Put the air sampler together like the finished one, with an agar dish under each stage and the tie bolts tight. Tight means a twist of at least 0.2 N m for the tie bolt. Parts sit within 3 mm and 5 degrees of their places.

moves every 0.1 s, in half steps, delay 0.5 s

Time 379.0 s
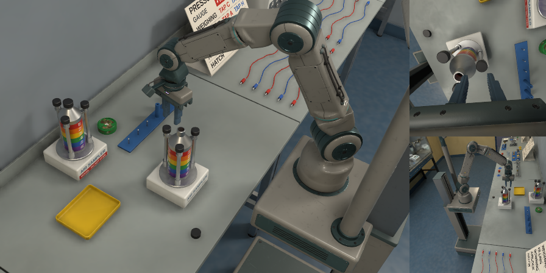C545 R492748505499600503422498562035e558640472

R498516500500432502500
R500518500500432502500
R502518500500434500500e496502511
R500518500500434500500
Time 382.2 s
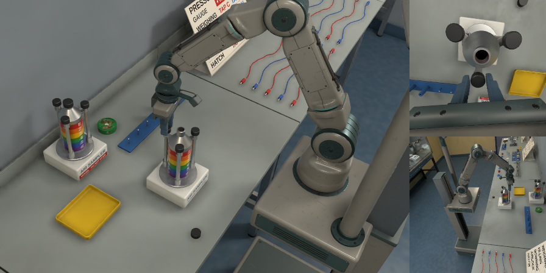C545 R491759506499600498467498406030e556643494

hold
R500500500500510500500
R500500500500528500500e501500508
R500500500500552500500
R500500500500574500500
R500500500500588500500
R500500500500592500500
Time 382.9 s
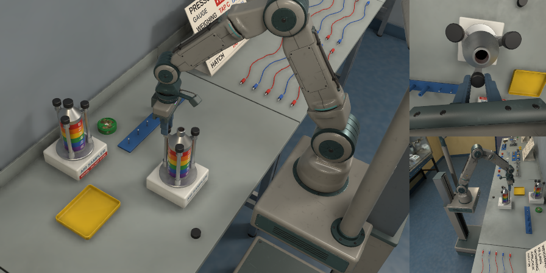C545 R491759506499600498467497406025e556643494

R500500502500594500500
R500500502500594500500
R500500500502592500500
R500500500502592500500
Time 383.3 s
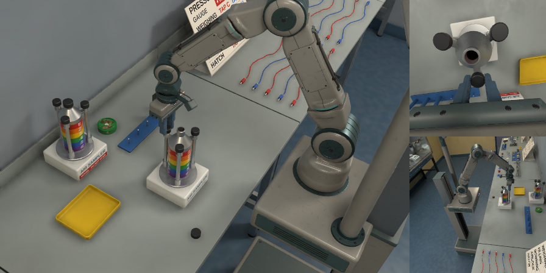C545 R490759505498600498436497423025e556643493

R500500502500594500500e491502471
R500500502500594500500
R500500502500592500500
R500500500500592500500
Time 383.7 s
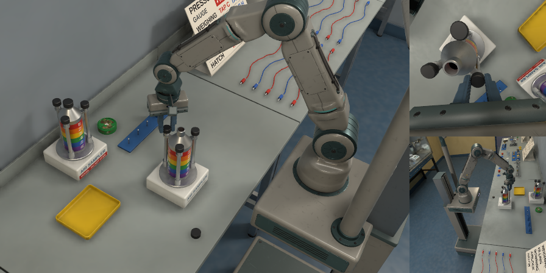C545 R490759505497600500402497481025e555643489

R500500500500594500500
R500500500500594500500
R500500500500594500500
R500500500500594500500
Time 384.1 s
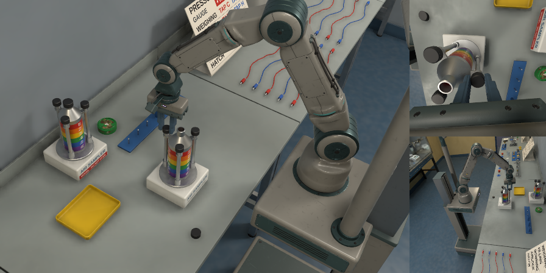C545 R489759505498600502412497547025e553643483

R500500500500592500500e489508469
R500500500500592500500
R500500500500594500500
R500500500500594500500
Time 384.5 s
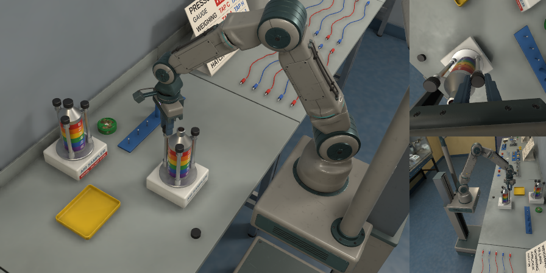C545 R488759506499600503462497592025e552643479

R500500500500594500500
R500500500500594500500
R500500500500582500500
R500500500500564500500e490510475
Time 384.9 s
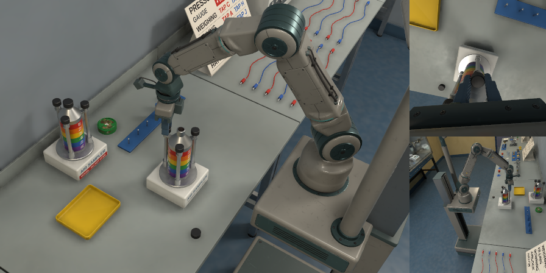C545 R488759507501600502529497596025e550645473

R500498500500542500500
R500498500500520500500
hold
hold
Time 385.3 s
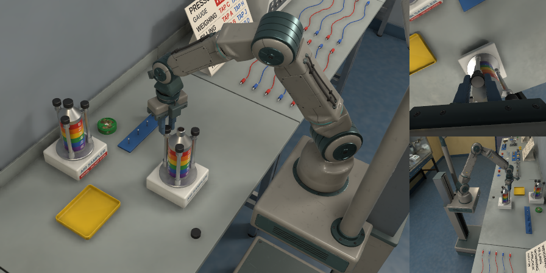C545 R489759508502600501583497556025e548646467

hold
hold
hold
hold
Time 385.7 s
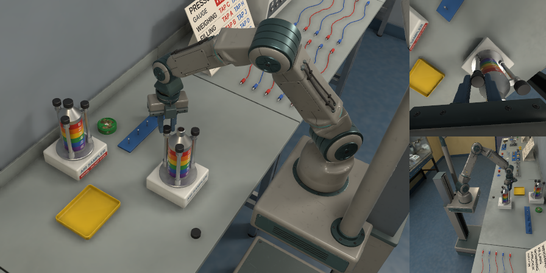C545 R489759508503600500597497526025e547648464

hold
R500498500500518500500
R500496500500538500500
R500496500500560500500
R500496500500578500500
R500496500500586500500
R500496500500586500500e486518466
R500496502500586500500
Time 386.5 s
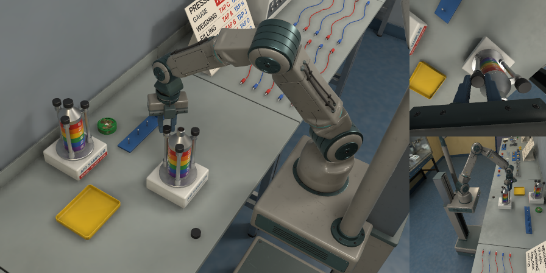C545 R489759508503600500598497517025e547648463

R500498502500588500500
R500498502502588500500
R500498502502588500500
R500498500500588500500
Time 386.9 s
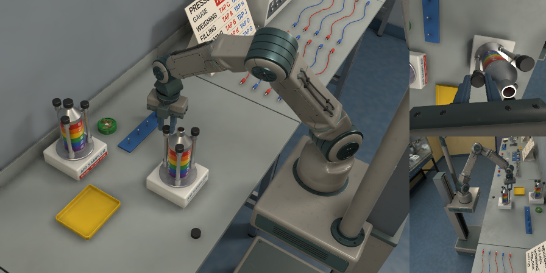C545 R490759508502600498593497462025e545650459

R500498500500588500500e486528466
R500500502500588500500
R500500502502588500500
R500500502502586500500
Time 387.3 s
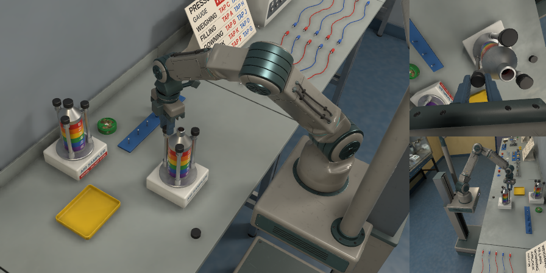C545 R491759507501600497552497415026e542654452

R500500500500584500500
R500500500500570500500
R502500500500552500500e491522479
R502500500500530500500
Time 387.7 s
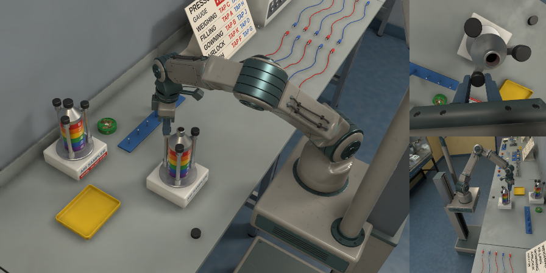C545 R491759506499600497491497400025e539660446

hold
hold
hold
hold
